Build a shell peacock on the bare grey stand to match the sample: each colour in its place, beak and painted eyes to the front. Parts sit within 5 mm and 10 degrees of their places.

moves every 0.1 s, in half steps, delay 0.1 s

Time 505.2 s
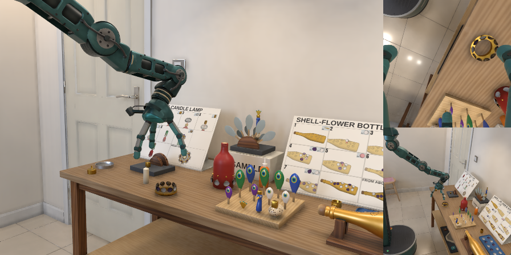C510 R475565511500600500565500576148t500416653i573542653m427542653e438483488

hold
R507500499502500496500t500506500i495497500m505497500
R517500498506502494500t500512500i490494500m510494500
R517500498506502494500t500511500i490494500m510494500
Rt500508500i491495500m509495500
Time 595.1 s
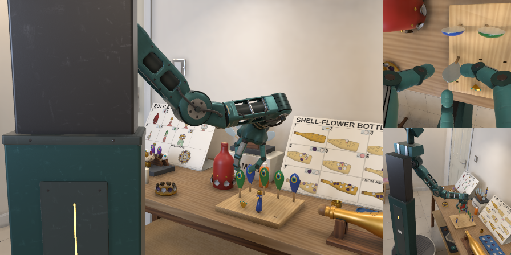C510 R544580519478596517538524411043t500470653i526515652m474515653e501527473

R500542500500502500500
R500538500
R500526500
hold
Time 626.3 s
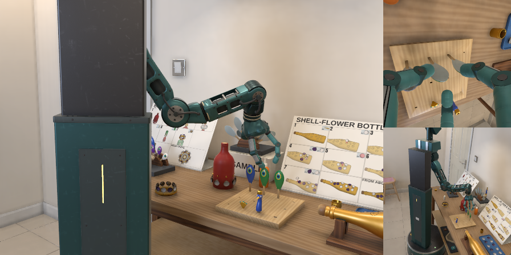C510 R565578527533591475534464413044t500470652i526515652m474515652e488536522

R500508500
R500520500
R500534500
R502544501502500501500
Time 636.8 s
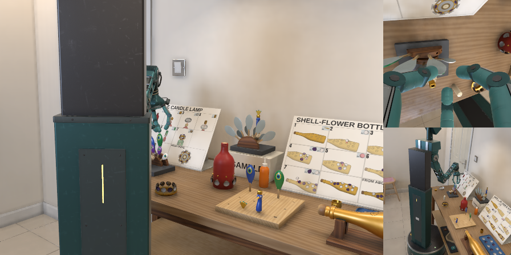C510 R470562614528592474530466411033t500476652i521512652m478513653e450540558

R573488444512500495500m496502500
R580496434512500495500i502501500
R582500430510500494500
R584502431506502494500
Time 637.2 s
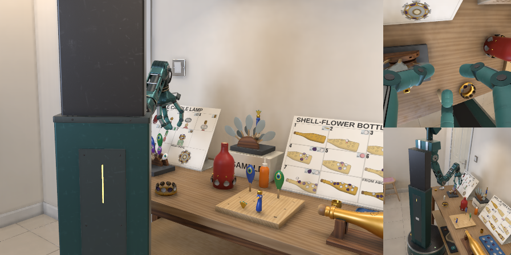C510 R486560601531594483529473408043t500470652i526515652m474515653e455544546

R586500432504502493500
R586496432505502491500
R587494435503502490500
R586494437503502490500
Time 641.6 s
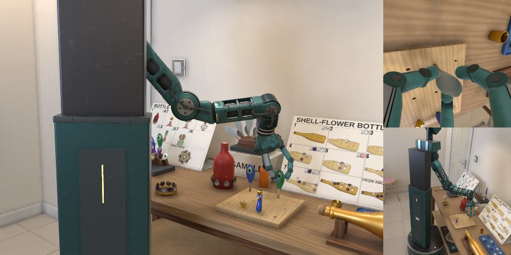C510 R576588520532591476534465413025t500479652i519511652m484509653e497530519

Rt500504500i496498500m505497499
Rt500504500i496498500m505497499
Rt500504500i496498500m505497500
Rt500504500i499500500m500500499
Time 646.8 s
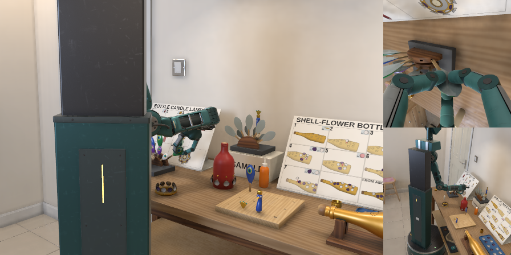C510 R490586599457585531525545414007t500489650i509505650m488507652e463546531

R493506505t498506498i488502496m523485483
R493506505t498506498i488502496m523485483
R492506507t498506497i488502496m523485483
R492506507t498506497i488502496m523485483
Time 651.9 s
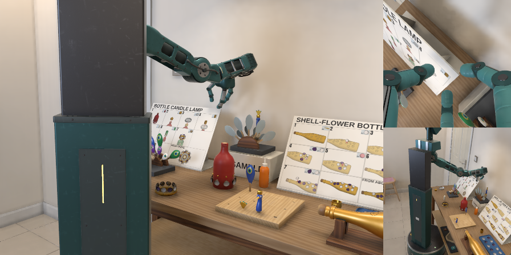C510 R533536634482586547588536468044t500470652i526515652m474515652e505501562

B466500500
B455500501
B446500501
B441500500
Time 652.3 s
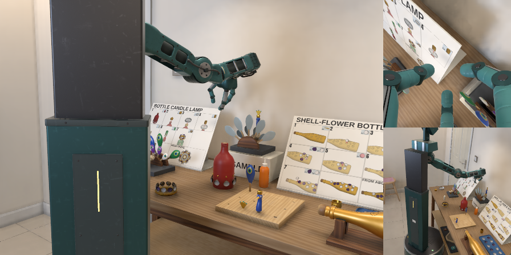C510 R534536615482586547588536468044t500470652i526515652m474515652e506501544

B441500500
B445500500
B453500500
B463500500
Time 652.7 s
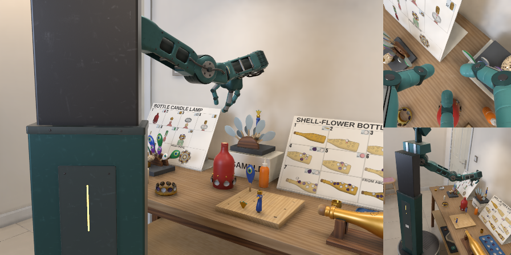C510 R535536590482586548588536468044t500470652i526515652m474515652e508502520

B476500500
hold
hold
hold
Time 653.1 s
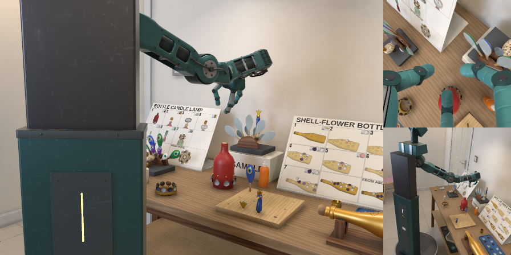C510 R535536584482586548588536468044t500470652i526515652m474515652e508502514

hold
hold
hold
R503500490501496498500
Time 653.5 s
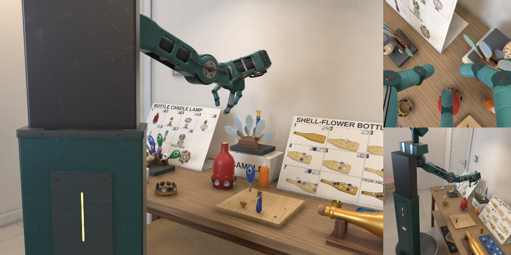C510 R535536584482586548588536468044t500470652i526515652m474515652e508501514

R508502489501492494500
R524492493505490487500
R540480501509490478500
R557468508513484464500
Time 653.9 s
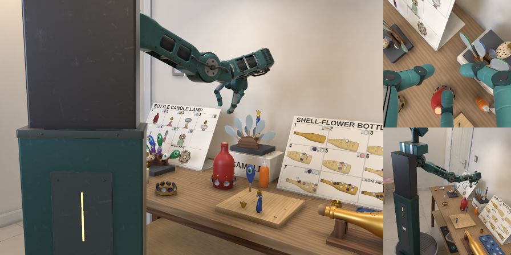C510 R541534583487586550593528475044t500470652i526515652m474515652e510498513

R570462512516478449500
R572464513512470443500
R567470511509464441500
R557476508504460441500
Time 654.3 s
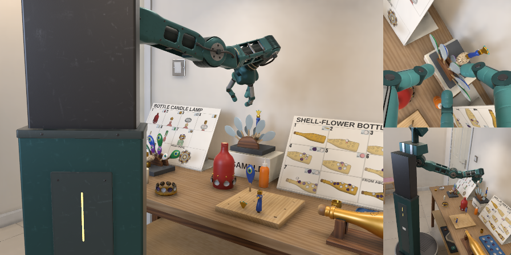C510 R556527586509581557599490498044t500470652i526515652m474515652e514485516

R549482501501456442500
R538486497498452444500
R531490494494452447500
R525494491492450451500
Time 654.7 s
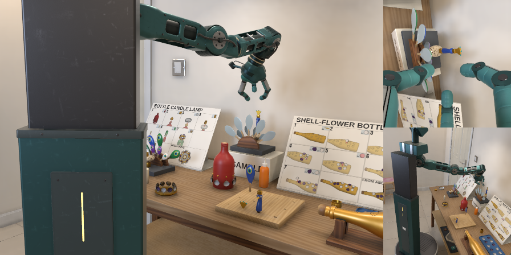C510 R566523585521575562582451531044t500470652i526515652m474515652e514480517

R522500489489446453500
R517504484487444457500
R513506480484444458500
R510510473480444460500
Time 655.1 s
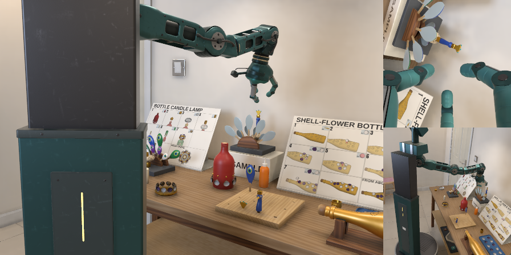C510 R570524582520574564541435564044t500470652i526515652m474515652e513482518

R505512469477444463500
R500518462475442466500
R494524456472442472500
R487528448469440477500
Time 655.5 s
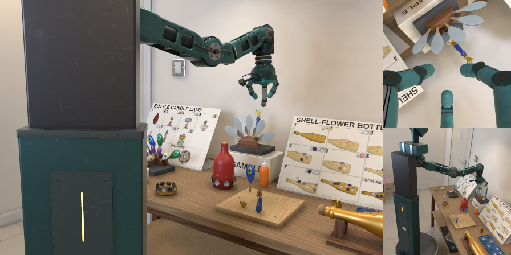C510 R570528573513582556493444583044t500470652i526515652m474515652e511490518

R480532440467440480500
R471540430468438488500
R464546427470438493500
R456552425473440499500
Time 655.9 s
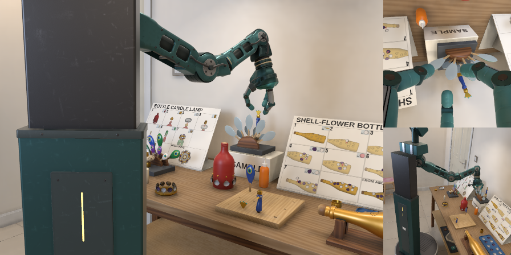C510 R564537558499592538449467579044t500470652i526515652m474515652e506504514

R452556429478442507500
R454554437484450512500
R461550445490456510500
R480548457495456504500
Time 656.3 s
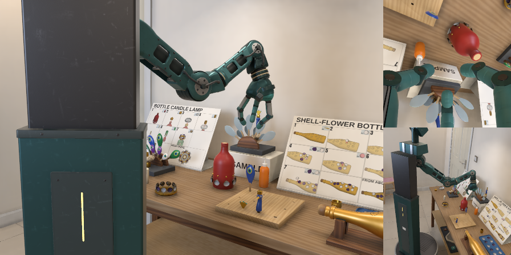C510 R553548543481595523424471558044t500470652i526515652m474515652e501517507

R497552467502452496500
R507570470506446492500
R512588468507444490500
R510588476505456491500
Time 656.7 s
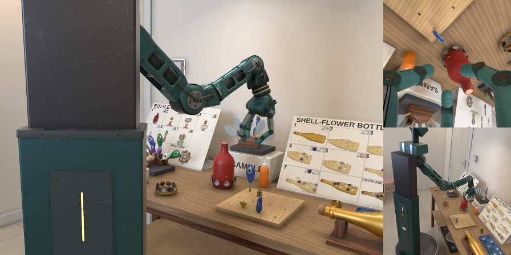C510 R554564536477596517406474522044t500470652i526515652m474515652e497526499

R506578485504474493500
R502556492505488496500
R499536497
R500516500
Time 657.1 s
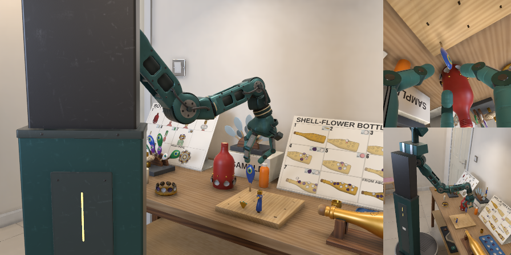C510 R555577534478596517403476510044t500470652i526515652m474515652e493530495

R500506500500500500500
R500500500
hold
hold
hold
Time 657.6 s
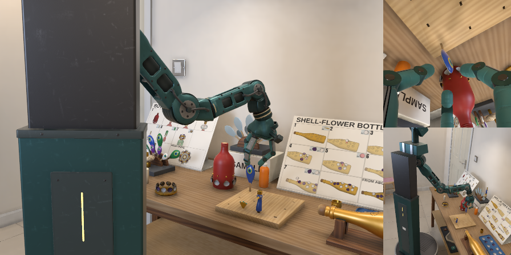C510 R555577534478596517403476510044t500470652i526515652m474515652e493530495

R500508500
R500520500
R500536500
R503544499
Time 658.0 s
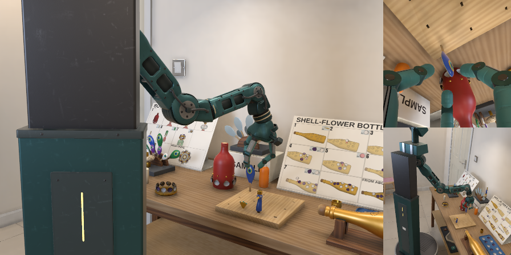C510 R555582534478596516403476510044t500470652i526515652m474515652e493530495

R503538499
R503526499
R500512500
hold
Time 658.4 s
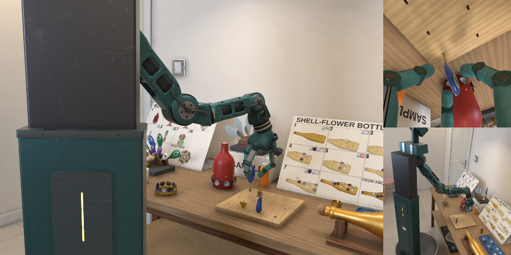C510 R555588534478596516403476510044t500470652i526515652m474515652e493530495

hold
Rt500503500i498499500m502499500
Rt500505500i496498500m504498500
Rt500505500
Rt500505500i496498500m504498500
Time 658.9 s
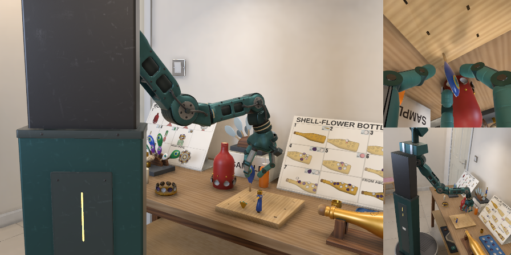C510 R555588534478596517403476510038t500474652i524514652m476514652e493530495

Rt500505500i496498500m504498500
Rt500505500i496498500m504498500
Rt500505500i496498500m504498500
Rt500505500i496498500m504498500
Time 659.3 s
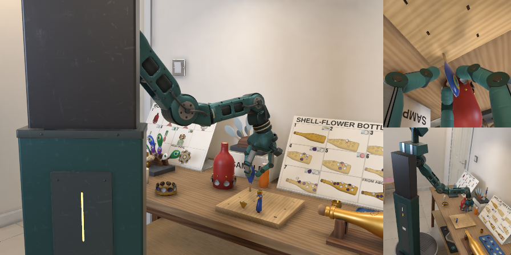C510 R555588534478596517403476510027t500480652i520511652m480511652e493530495

Rt500505500i496498500m504498500
Rt500505500i496498500m504498500
Rt500505500i496498500m504498500
Rt500505500i496498500m504498500
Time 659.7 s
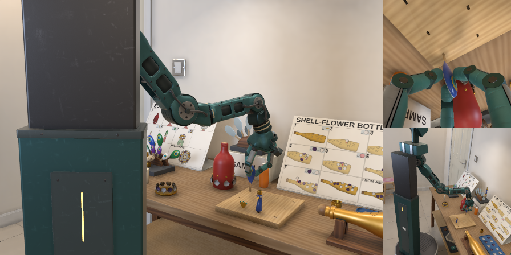C510 R555588534478596517403476510016t500487653i515509652m485509652e493530495

Rt500505500i496498500m504497500
Rt500500499i500500499m505497500
Rt500499500m505497500
Ri500500499m505497499
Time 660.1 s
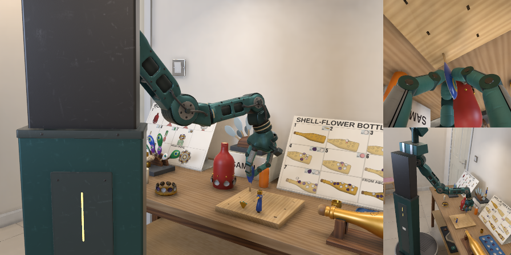C510 R555588534478596517403476510010t500489653i515508653m489506653e493530495

Rt500501500i498499500m502499499
Rt500507497i491495496m508495495
Rt500512493i484491491m515492490
Rt500514492i480489488m518490487
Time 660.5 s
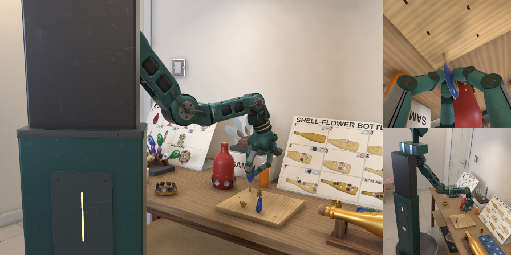C510 R555588534478596517403476510006t500492652i514508652m492504652e493530495

Rt500511493
Rt500510494m516491489
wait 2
R500490500
R500476500
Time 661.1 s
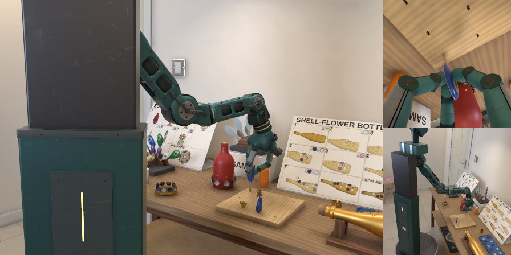C510 R555588534478596516403476510004t500493650i514508652m493504651e493530495

R501452503
R502432508
R504416522501500503500i480489488m516492489
R505410534502500505500
